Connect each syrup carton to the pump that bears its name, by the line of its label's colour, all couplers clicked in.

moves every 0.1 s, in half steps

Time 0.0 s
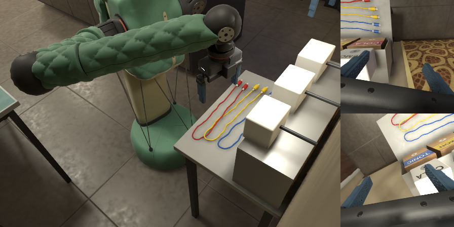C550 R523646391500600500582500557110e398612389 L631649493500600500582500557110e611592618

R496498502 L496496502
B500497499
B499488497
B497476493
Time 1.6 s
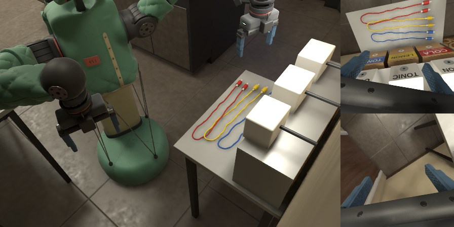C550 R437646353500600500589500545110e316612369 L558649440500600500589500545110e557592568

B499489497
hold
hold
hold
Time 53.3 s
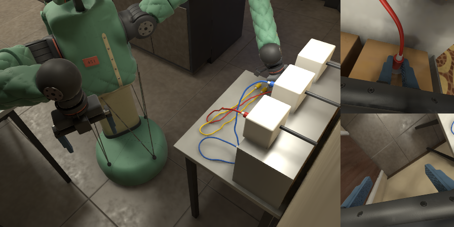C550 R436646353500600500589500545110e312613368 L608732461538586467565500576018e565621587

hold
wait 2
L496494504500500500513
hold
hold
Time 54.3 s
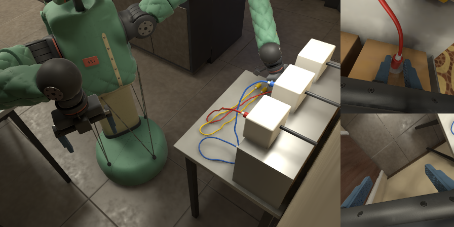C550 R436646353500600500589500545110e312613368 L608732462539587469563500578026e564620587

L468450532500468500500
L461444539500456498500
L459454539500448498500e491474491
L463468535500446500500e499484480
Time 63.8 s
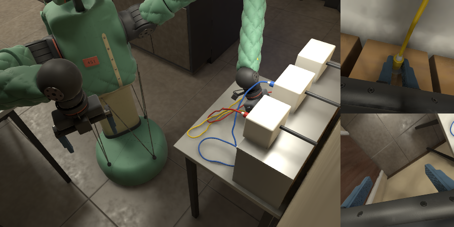C550 R436646353500600500589500545110e312612368 L579733427538586467565500576018e568611548

hold
hold
L496494504
L491486507500498500500
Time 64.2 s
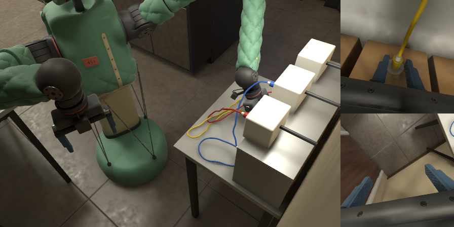C550 R436646353500600500589500545110e312612368 L578732428538586467565500576032e568611549

L483470517500496500500
L473462544500488500500e490484525
L470466584502476500500e490492553
L474484612500464500500e493508568
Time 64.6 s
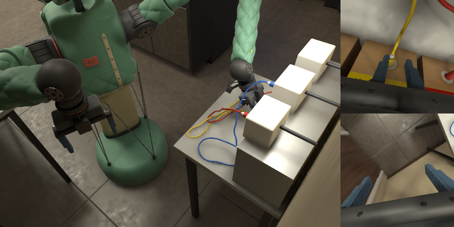C550 R436646353500600500589500545110e312612368 L574726437541587471557500582032e566609559

L485510625500456500500e499522566
L491524620502450500500e503526548
L495524604502448500500e502520524
L494514582502446498500
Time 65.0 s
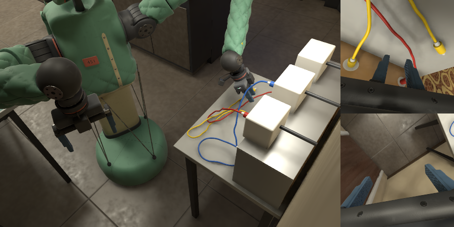C550 R436646353500600500589500545110e312613368 L572730461548587486526501596032e565613573

L493502566502444498500
L490496553502444500500
L490492549500444500500
L491492541500450500500e506498478
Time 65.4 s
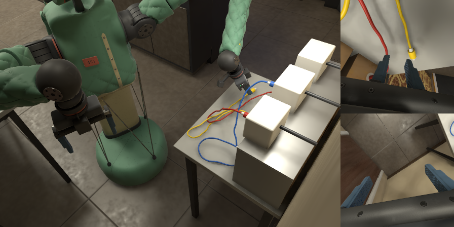C550 R436646353500600500589500545110e312613368 L570731473549587507486500599032e566615574

L491492535502458500500
L492494527502466500500
L493496520500476500500
L495496514500486500500
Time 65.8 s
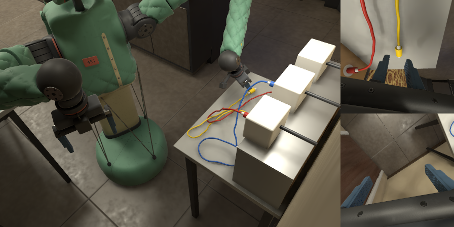C550 R436646353500600500589500545110e312612368 L569730479546587519461500592032e566614573

hold
hold
hold
L508508507
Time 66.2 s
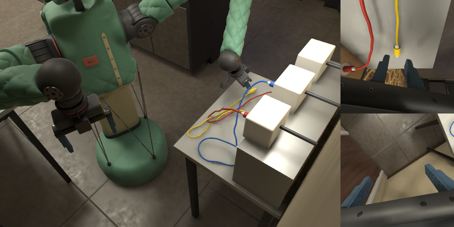C550 R436646353500600500589500545110e312612368 L569730480545587520459500591032e566614573

L519522511
L529538516
L533544516
L525542514e513526485
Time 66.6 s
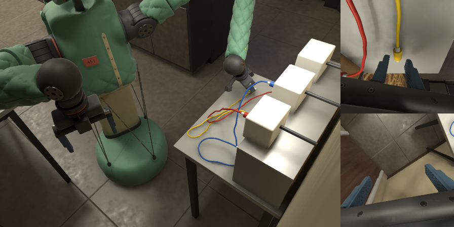C550 R436646353500600500589500545110e312612368 L575739483545587520459500591032e568619575

L513536509
L506524506500500498500
L502514504
L500506502
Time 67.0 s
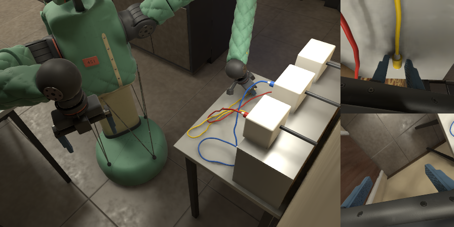C550 R436646353500600500589500545110e312613368 L577745484546587521459500591032e569622574

hold
L498496502
L498494502500500500468
hold
hold
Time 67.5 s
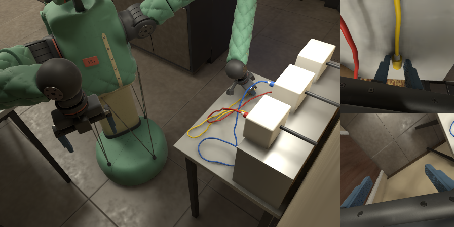C550 R436646353500600500589500545110e312613368 L577745484546587521459500591019e569623574

hold
hold
hold
L498470502500510500500
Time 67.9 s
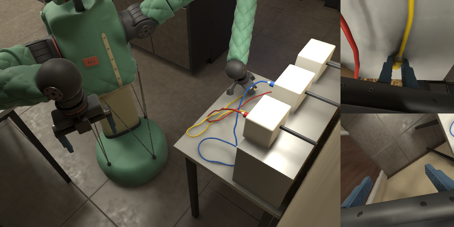C550 R436646353500600500589500545110e312613368 L577744484546587520460500591018e569623574

L496444504500522500500e479462517
L494420504500530500500e466442528
L492410501500532498500e460436533
L496402498500536498500e453434537
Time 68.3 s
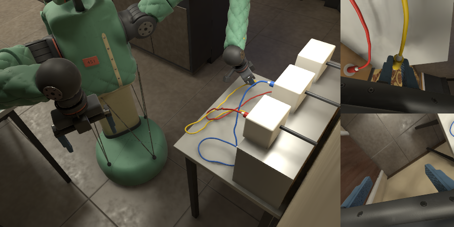C550 R436646353500600500589500545110e312613368 L576728484549586509481500598018e562611581

L503394492500544500500e443430544
L511392487500546500500e443440546
L518392479500548500500e447452544
L524396474500548500500e455466539
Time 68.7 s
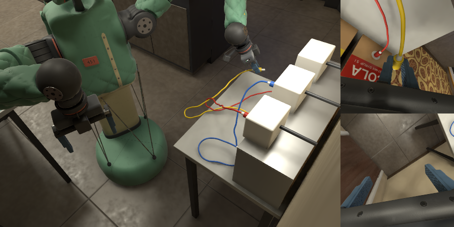C550 R436646353500600500589500545110e312613368 L579706480550587492516500599018e548596593

L528398470500548500500
L536408467500548500500
L549416463500548500500
L557430462500544500500
